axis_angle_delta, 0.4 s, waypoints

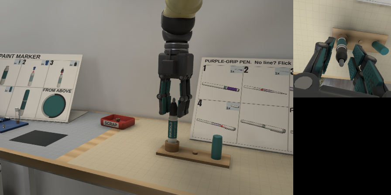R 701 0 128, 0 0 -100, 38 -93 0, 40. Camera 272 -453 269, 59 79 -18, 81 -59 2

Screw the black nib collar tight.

position: -0.1 0.0 0.0; rotation: 0.00 0.00 1.00 49.0
